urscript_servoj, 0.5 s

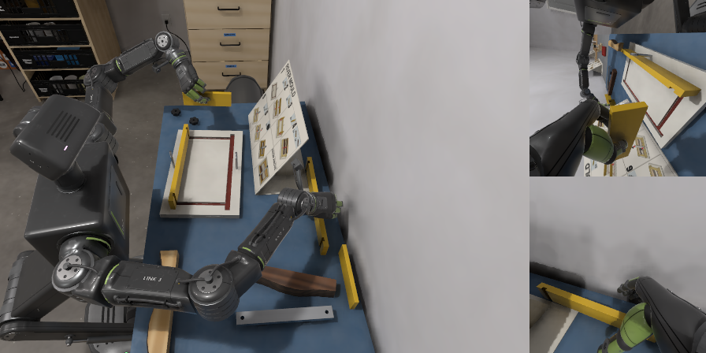R joints 103 27 -102 73 82 -46 73, 673 -68 92, 9 49 -87, 98 -18 0, 96, tips 15 -9 124, 21 101 125, 4 103 125, -13 102 122, -28 99 105. L joints 104 94 -76 102 136 -79 -104, 395 390 187, 69 -16 -71, 22 98 0, 7, tips 15 -33 124, 23 -55 125, 7 -55 125, -10 -43 56, -22 -42 51. Torso joints 280. Base. Camera 338 -615 946, 18 61 -77, 97 -24 4
servoj([1.8016, 0.4762, -1.7824, 1.2657, 1.4358, -0.7947, 1.2761]) # right
rq_move(0) # right
set_thumb([0.015, -0.009, 0.124]) # right
set_index([0.021, 0.101, 0.125]) # right
set_middle([0.004, 0.103, 0.125]) # right
set_ring([-0.013, 0.102, 0.122]) # right
set_little([-0.028, 0.099, 0.105]) # right
servoj([1.8197, 1.6481, -1.3340, 1.7771, 2.3717, -1.3716, -1.8126]) # left
rq_move(237) # left
set_thumb([0.015, -0.033, 0.124]) # left
set_index([0.023, -0.055, 0.125]) # left
set_middle([0.007, -0.055, 0.125]) # left
set_ring([-0.010, -0.043, 0.056]) # left
set_little([-0.022, -0.042, 0.051]) # left
set_torso([0.280])
set_base([0.000, 0.000, 0.0000])

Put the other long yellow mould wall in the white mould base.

rq_move(130) # right
set_thumb([0.015, 0.018, 0.125]) # right
set_index([0.021, 0.076, 0.125]) # right
set_middle([0.004, 0.079, 0.125]) # right
set_ring([-0.013, 0.078, 0.122]) # right
set_little([-0.027, 0.077, 0.109]) # right
servoj([1.8201, 1.6480, -1.3332, 1.7774, 2.3715, -1.3720, -1.8117]) # left
rq_move(255) # left
set_thumb([0.016, -0.050, 0.118]) # left
set_index([0.021, -0.047, 0.122]) # left
set_middle([0.006, -0.046, 0.121]) # left
set_ring([-0.010, -0.042, 0.056]) # left
set_base([0.000, 0.000, 0.0002])
